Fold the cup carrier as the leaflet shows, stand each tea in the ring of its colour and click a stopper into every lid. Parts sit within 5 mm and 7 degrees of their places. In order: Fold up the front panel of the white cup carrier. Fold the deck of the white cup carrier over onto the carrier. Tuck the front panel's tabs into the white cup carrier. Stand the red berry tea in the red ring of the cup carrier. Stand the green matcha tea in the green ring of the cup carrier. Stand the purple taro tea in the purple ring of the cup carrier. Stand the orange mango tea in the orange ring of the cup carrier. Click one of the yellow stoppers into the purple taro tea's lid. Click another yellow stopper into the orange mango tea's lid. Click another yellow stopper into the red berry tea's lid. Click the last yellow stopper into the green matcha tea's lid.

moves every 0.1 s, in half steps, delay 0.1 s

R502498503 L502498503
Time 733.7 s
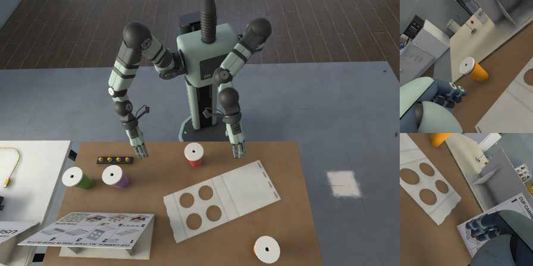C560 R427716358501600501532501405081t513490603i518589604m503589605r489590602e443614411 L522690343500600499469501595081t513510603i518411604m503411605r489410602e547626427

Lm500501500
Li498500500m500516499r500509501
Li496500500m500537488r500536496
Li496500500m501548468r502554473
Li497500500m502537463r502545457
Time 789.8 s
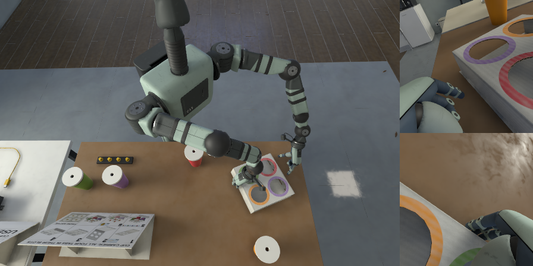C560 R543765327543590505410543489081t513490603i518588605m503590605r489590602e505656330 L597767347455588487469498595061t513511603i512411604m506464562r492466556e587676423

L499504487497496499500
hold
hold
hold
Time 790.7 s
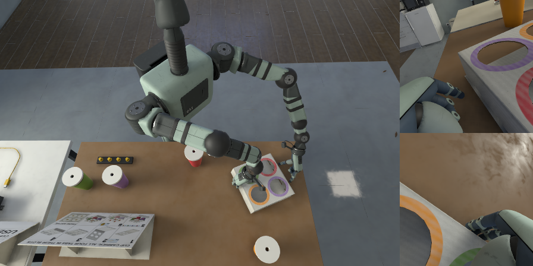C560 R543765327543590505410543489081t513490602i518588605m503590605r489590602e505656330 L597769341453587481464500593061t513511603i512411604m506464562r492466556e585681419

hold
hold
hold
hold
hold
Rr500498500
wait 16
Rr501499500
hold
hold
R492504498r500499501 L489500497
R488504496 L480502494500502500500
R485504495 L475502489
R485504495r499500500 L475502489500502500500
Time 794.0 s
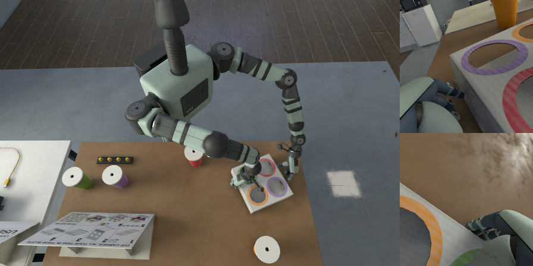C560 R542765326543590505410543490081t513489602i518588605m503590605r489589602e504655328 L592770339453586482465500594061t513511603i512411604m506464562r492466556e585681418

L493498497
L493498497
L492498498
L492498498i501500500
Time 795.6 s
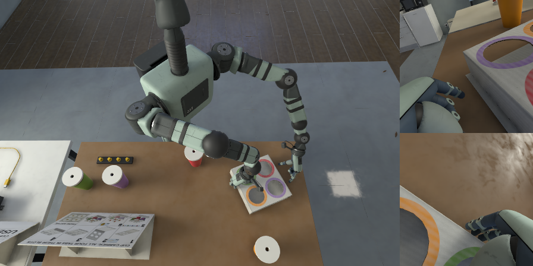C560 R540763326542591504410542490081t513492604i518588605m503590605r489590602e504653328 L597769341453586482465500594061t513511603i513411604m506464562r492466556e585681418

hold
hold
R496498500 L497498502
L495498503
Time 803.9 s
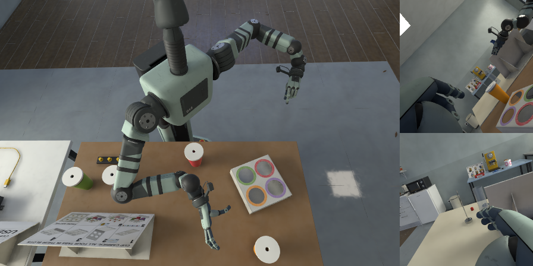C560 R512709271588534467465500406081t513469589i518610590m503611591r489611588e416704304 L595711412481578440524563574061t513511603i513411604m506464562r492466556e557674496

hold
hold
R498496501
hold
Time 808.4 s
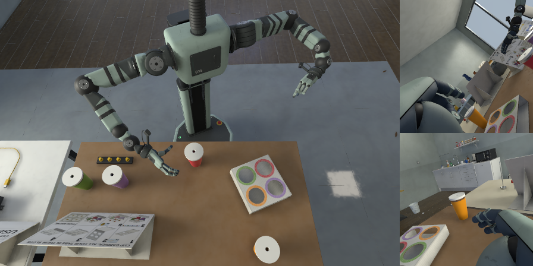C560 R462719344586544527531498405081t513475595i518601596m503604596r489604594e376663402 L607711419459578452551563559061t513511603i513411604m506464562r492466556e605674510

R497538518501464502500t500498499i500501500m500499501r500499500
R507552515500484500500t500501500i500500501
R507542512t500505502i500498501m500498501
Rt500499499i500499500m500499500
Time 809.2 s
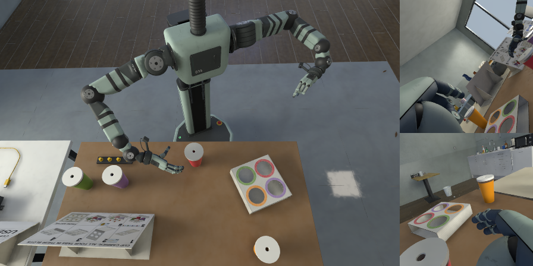C560 R461730349575545549555500416081t513477596i518601597m503602598r489602594e379672397 L607711419459578452551563559061t513511603i513411604m506464562r492466556e605674510

R505508504502500499500
R523536514504500495500
R538562524505500492500e519558489
R545572529505500490500
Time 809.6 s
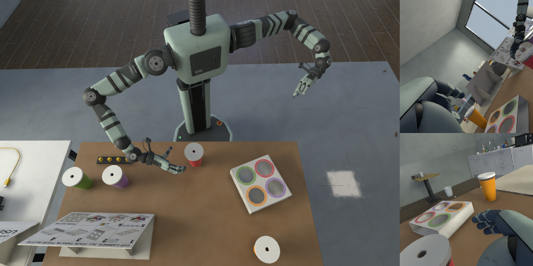C560 R464735351575543550555501416081t513478596i518601597m503602598r489602594e380674397 L607711419459578452551563559061t513511603i513411604m506464562r492466556e605674510

R544570530505500490500t500501501i500499501r500499501
R544562527505500490500t500504502i500497501m500499500
R543552528505500492500t500502502i500497502m500498502
R544536530t500504502i500495503m500495503r500496503
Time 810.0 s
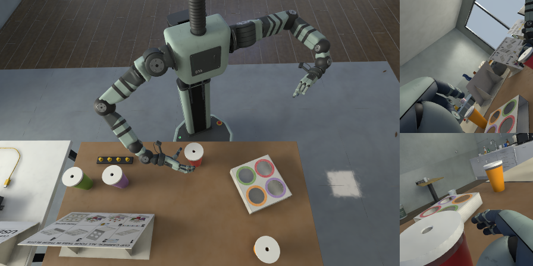C560 R474749356578535551555500416081t513479597i517599598m503602598r489601595e385688395 L607711419459578452551563559061t513511603i513411604m506464562r492466556e605674510

R538522528t500503502m500496503r500495503
R526508520i500495503m500495503r500495503
R513502511i500495503m500495503r500495503
Rt500502501m500495503r500496503
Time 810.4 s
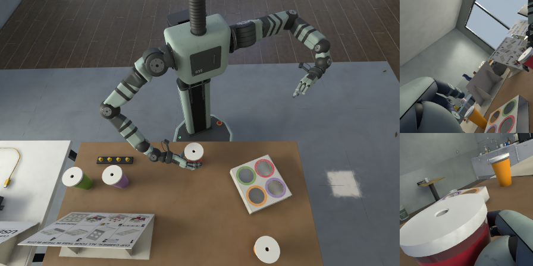C560 R481753361579534551555500416081t513482599i517595601m503597601r490597598e389693394 L608711419459578452551563559061t513511603i513411604m506464562r492466556e605674510

Ri500495503m500495503r500496503
Rt500503502i501500500m500495503r500495502
Rt500503502m500495502r500494501
Rt500504502i500501499m500495500r500494501
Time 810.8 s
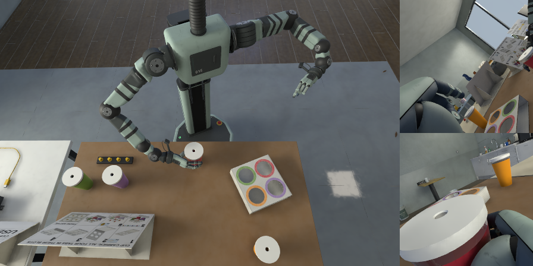C560 R481753361579534551555500416081t513484600i518592603m503591605r490592601e389694394 L608711419459578452551563559061t513511603i513411604m506464562r492466556e605674510

Rt500504502m500495500r500495500
Rt500500499m500496500r500494500
Rt500499499m500495500r500495500
R499500503m500495500r500494500
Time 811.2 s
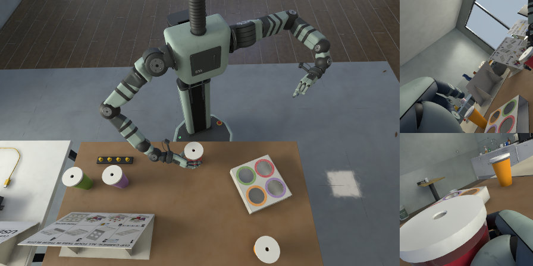C560 R481753361579534551555500416081t513486602i518591603m503585605r490584602e389694394 L607711419459578452551563559061t513511603i513411604m506464562r492466556e605674510

Rm500495500r500494500
Rt500499500m500495500r500495500
Rm500495500r500494500
Rm500495500r500494500
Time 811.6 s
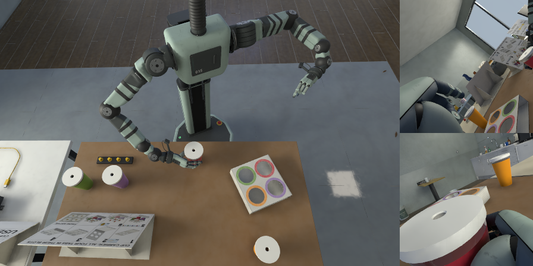C560 R481753361579534551555500416081t512485601i518590604m504579605r490577602e389694394 L608711419459578452551563559061t513511603i513411604m506464562r492466556e605674510

Rt500505501i500496501m500499500r500502500
Rt500520504i500489503m500496500
Rt501533504i500482504m500492499
Rt501535502i500482503m500489499r500501500
Ri500482503m500488499r500497500
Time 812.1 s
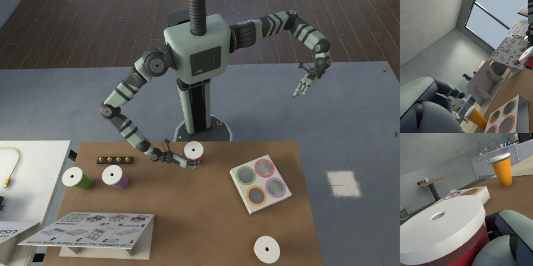C560 R481753361579534551555500416078t513491603i517585606m504577605r490578602e389694394 L608711419459578452551563559061t513511603i513411604m506464562r492466556e605674510

hold
Rr500499500
Rt500532501r500502500
R500496500
R500488500501500497500
R498478501502500496500t500531501r500498500
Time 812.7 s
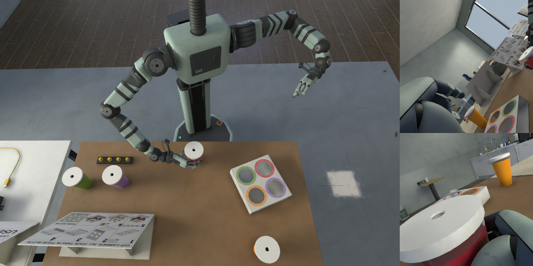C560 R481753361579534552555500416076t513492603i517585606m504577605r490578602e389694394 L607711419459578452551563559061t513511603i513411604m506464562r492466556e605674510

R498460501503500493500
R499452503503500493500t504531501
R499464503t505531501m501487498r500500501
hold
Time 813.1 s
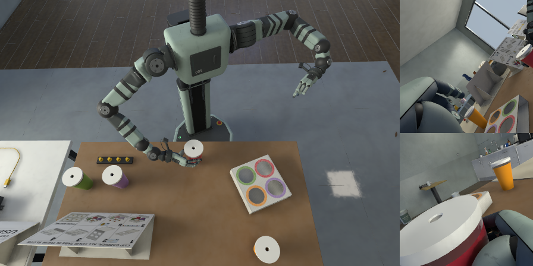C560 R481748361580531552555500416076t510492603i518585606m503577605r490577602e387691394 L608711419459578452551563559061t513511603i513411604m506464562r492466556e605674510

hold
Ri499483503r500496500
hold
R498496501
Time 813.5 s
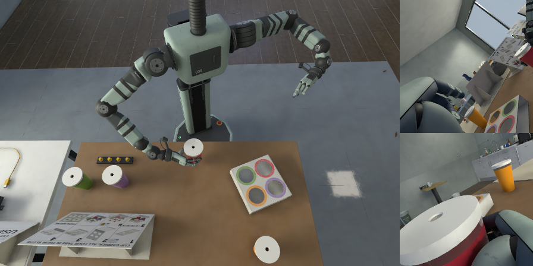C560 R481745361580530552555500416076t511492603i518584606m503577605r490578603e386690394 L608711419459578452551563559061t513511603i513411604m506464562r492466556e605674510

R498464501t504531501r500498500
R498422501
R498392501
R498386504
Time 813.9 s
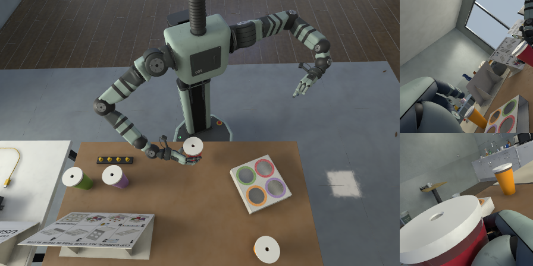C560 R481741361580530552555500416076t512492603i517584606m503577605r489577603e384685395 L607711419459578452551563559061t513511603i513411604m506464562r492466556e605674510

R501388502
R504394500
R530418496502506499500
R561452493502514499500e514522485
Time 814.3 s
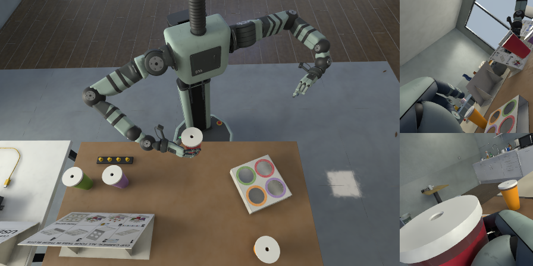C560 R482715361580530552555500416076t512492603i517584606m503577605r489577603e379672397 L607711419459578452551563559061t513511603i513411604m506464562r492466556e605674510

R589480489499520498500e529558471
R601494486499524498500e545576462
R607496484500524500500t503530501m501487499r500499500e562584456
R607498487500524500500e574582456
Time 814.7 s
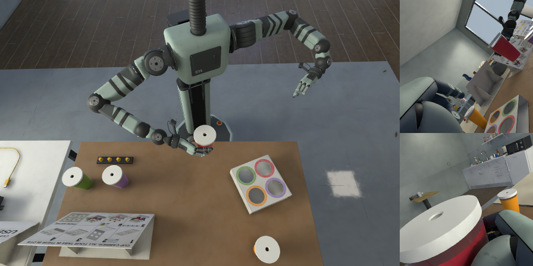C560 R499709358586529542544500410076t512492603i517584606m503577605r489577603e385681392 L608711419459578452551563559061t513511603i513411604m506464562r492466556e605674510

R607498487498524501500
R608500489498524501500
R609498488498524501500
R608498486500524500500e616568475
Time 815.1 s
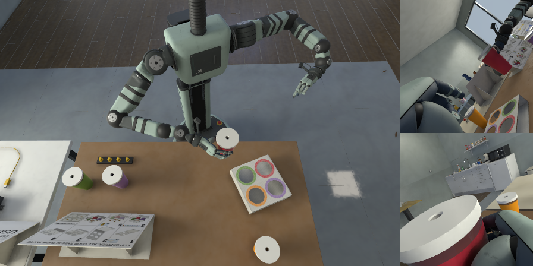C560 R521710354592529526528500404076t512493603i517584606m503577605r489577602e402697382 L608711419459578452551563559061t513511603i513411604m506464562r492466556e605674511

R608498486499524498500
R609498488499524498500
R608498489498524501500
R608498489498524501500e635528503
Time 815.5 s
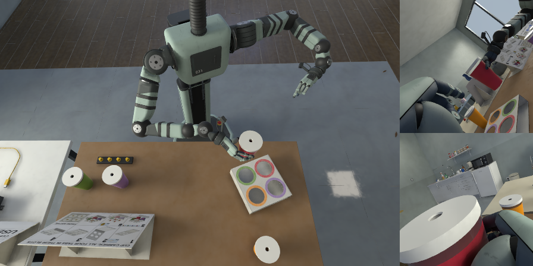C560 R541710350595529512513500401076t512493603i517584606m503577605r489577602e426710378 L608711419459578452551563559061t513511603i513411604m506464562r492466556e605674511

R596506489498522501500t502529501i500485502r500498500
R581518491499520498500
R552540494499514498500
R522568498e535516523
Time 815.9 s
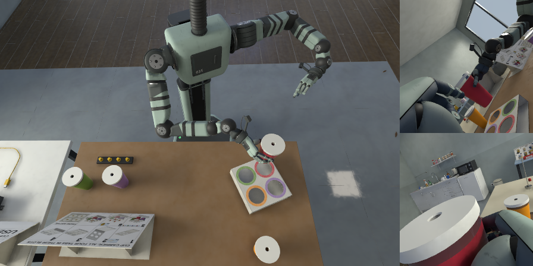C560 R565712346596529495495500400076t512493603i517585606m503577605r489577602e450713379 L608712419459578452551563559061t513511603i513411604m506464562r492466556e605674511

R502584499e513522525
R497586502e510522524
R497560502
R498526504
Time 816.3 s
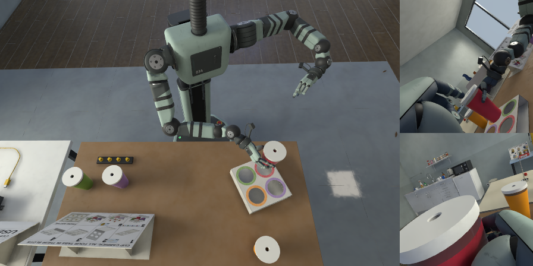C560 R568728345595529493493500400076t512492603i517585606m503577605r489577602e455717383 L608711419459578452551563559061t513511603i513411604m506464562r492466556e604675511

hold
hold
Rt503528502m500487499r500499500
hold
